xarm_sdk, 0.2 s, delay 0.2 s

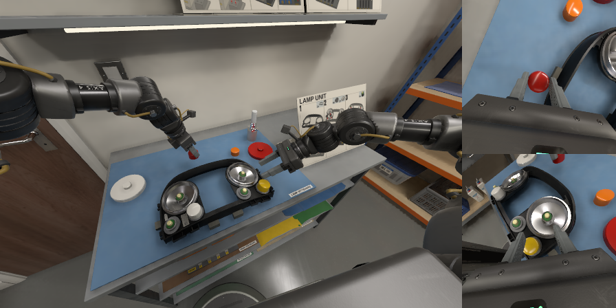R 457 -225 108, 14 77 -62, 96 -26 -12, 57. L 629 14 93, 15 -30 -94, -90 -43 0, 41. Base. Head -14 43. Camera 130 -21 520, 71 -18 -68, -25 -97 0
right.set_servo_cartesian([456.7, -224.6, 107.7, -169.3, -50.7, 66.2])
right.set_gripper_position(441)
left.set_servo_cartesian([629.0, 14.0, 93.4, -179.8, -19.8, -64.7])
left.set_gripper_position(316)
base.move(0.0, 0.0, 0.0)
head.move(-14.3, 42.9)

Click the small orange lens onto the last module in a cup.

right.set_servo_cartesian([535.3, -206.9, 106.7, -173.6, -39.0, 79.3])
left.set_servo_cartesian([550.9, -43.3, 123.4, -179.0, -16.9, -65.4])
left.set_gripper_position(240)
head.move(-14.3, 42.8)
